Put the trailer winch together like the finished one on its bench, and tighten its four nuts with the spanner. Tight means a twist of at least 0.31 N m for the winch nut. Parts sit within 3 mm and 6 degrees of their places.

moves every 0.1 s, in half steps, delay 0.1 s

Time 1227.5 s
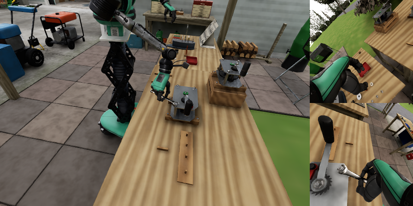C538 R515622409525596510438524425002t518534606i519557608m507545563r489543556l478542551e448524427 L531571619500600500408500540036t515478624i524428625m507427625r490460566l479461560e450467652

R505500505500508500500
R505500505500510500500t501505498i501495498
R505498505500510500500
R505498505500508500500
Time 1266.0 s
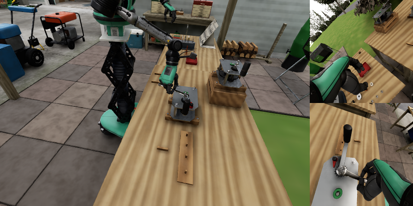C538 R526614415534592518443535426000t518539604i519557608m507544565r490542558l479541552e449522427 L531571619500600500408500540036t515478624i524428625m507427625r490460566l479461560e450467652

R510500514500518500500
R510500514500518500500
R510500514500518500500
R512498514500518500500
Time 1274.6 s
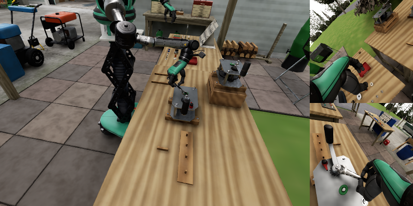C538 R531614425515598488411508455002t518535606i518559608m507545563r489543556l478542551e464554436 L531571619500600500408500540036t515478624i524428625m507427625r490460566l479461560e450467652

R498498500500496500500
R493498503500494502500
R487498504502488502500
R481498505502484502500
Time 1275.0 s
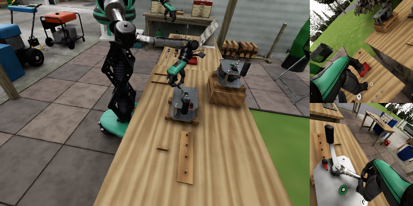C538 R530614425515598488412507452002t518535606i518559608m507545563r489543556l478542551e463553435 L531571619500600500408500540036t515478624i524428625m507427625r490460566l479461560e450467652

R475498505499478504500
R468498508499472506500
R466498508501468506500
R466498508501468506500
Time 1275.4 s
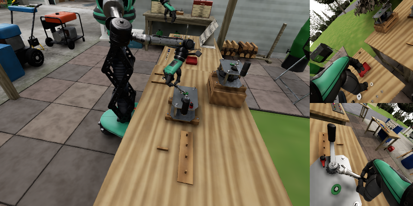C538 R526614426514599490420505440002t518535606i518559608m507545563r489543556l478542551e458550432 L531571619500600500408500540036t515478624i524428625m507427625r490460566l479461560e450467652

R466502508501468506500
R464506506501468506500
R464508506501468506500
R464510506501468506500
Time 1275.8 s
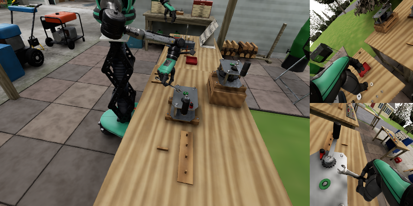C538 R518614428512599493436503423001t518535606i518559608m507545563r489543556l478542551e452541429 L531571619500600500408500540036t515478624i524428625m507427625r490460566l479461560e450467652

R467512504503468507500t500505497
R467512504503468507500
R467512504501468506500
R467512504501468504500
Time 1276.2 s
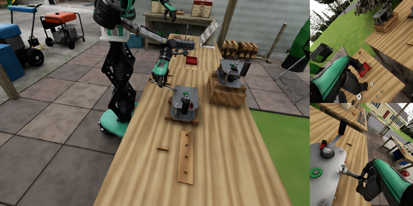C538 R510617429508600497458501409001t518535606i518559608m507545563r489543556l478542551e448528427 L531571619500600500408500540036t515478624i524428625m507427625r490460566l479461560e450467652

R469516502501468504500
R473520501501470504500
R479526502501472506500
R484532501501474506500
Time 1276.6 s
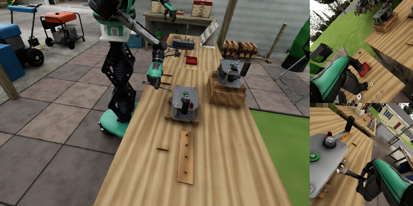C538 R504621429505600499479500402001t518535606i518559608m507545563r489543556l478542551e447521427 L531571619500600500408500540036t515478624i524428625m507427625r490460566l479461560e450467652

R488538500501474504500
R490542498499474504500
R490542498499478504500
R492542499500480502500
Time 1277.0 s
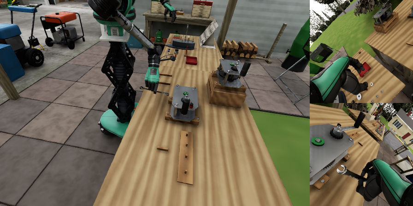C538 R502628429502600500495500400001t518535606i518559608m507545563r489543556l478542551e447522427 L531571619500600500408500540036t515478624i524428625m507427625r490460566l479461560e450467652

R494542499500484502500
R496542499500488502500
R496542499
R498542500t500505496i500497499
